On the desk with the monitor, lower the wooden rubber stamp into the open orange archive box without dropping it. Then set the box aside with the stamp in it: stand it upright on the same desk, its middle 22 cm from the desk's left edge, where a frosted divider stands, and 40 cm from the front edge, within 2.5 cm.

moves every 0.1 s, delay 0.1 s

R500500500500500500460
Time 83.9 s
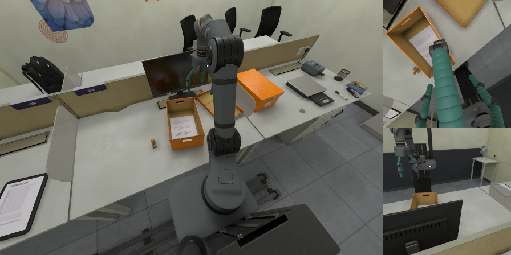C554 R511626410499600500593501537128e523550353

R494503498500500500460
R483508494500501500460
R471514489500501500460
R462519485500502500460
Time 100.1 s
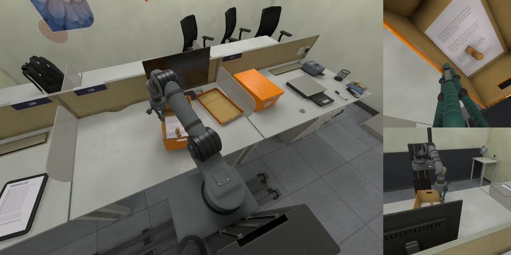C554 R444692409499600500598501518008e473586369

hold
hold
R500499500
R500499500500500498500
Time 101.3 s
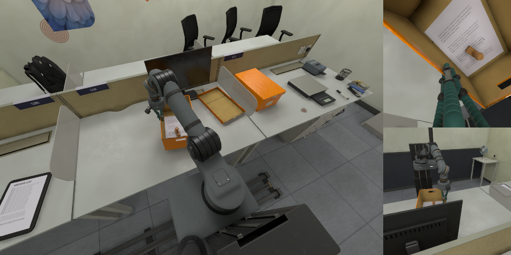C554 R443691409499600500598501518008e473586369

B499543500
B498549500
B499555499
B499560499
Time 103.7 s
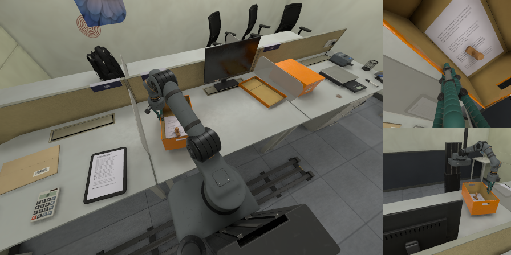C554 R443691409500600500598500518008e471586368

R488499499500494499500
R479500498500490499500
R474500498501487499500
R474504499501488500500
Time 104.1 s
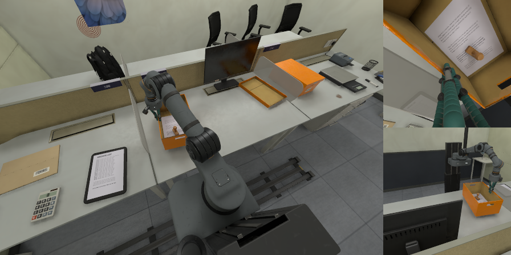C554 R437691409500600500596500529008e469589368

R477509499501491500500
R486515499500495500500
R495518500
R500515501
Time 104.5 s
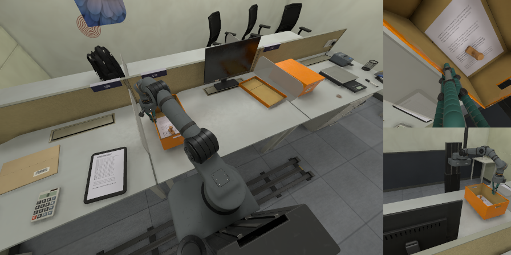C554 R429696408500600500592501540008e464597367

R501509500501500499500
R501504499
hold
hold
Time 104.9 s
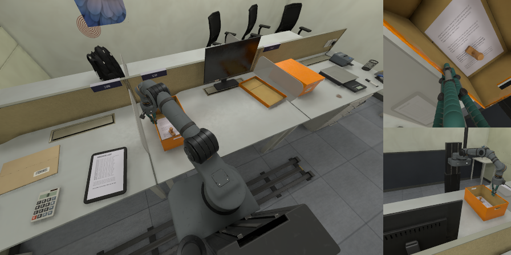C554 R429700408500600500592500540008e463601367

hold
R500501500500500500540
R500501500500500500540
R500501500500500500540
hold
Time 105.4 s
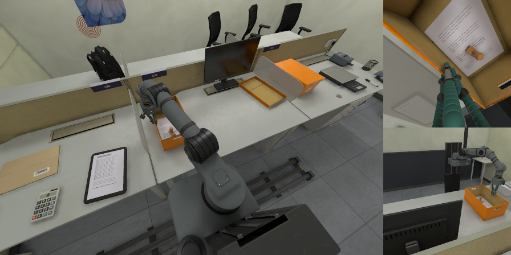C554 R429700408499600500592501540016e463601367

hold
hold
hold
hold
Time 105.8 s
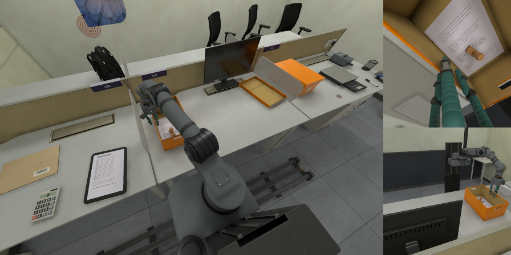C554 R429700408499600500592501540050e463601367

R500491500
R500477500
R502463499500500500512
R505454496
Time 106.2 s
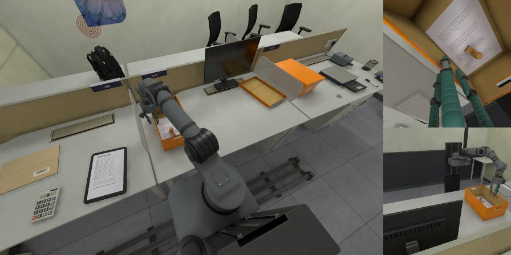C554 R429696408499600500592501540050e463597367

R511452490
R520455483
R523463481
R520472483
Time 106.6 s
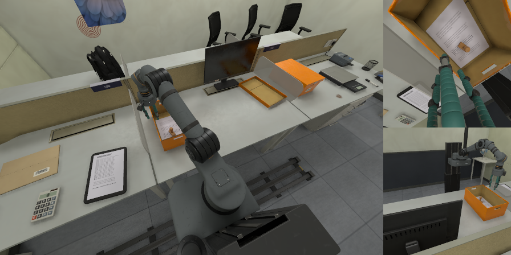C554 R434676404499600501592501540062e469579362

R513483489
R505493494
hold
hold
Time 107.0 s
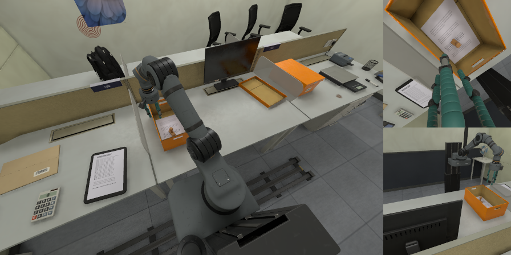C554 R440668399499600501592501540062e474569358

hold
R501500500
hold
hold
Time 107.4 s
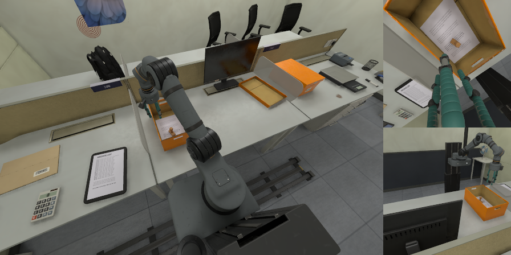C554 R440668399499600500592501540062e474569358

hold
hold
hold
hold
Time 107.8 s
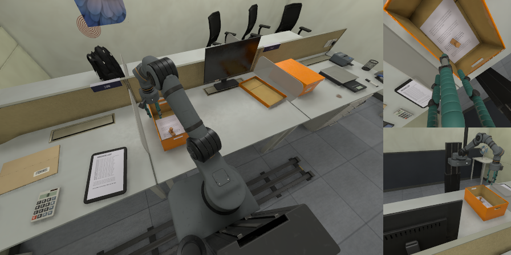C554 R440668399499600500592501540062e474569358

hold
hold
hold
hold
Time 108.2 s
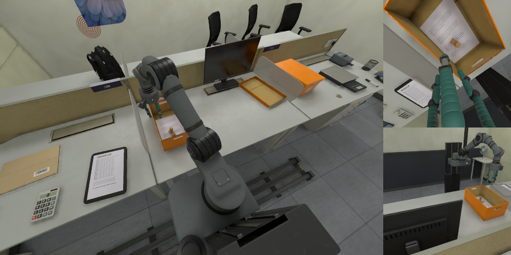C554 R440668399499600500592501540062e474569358

done
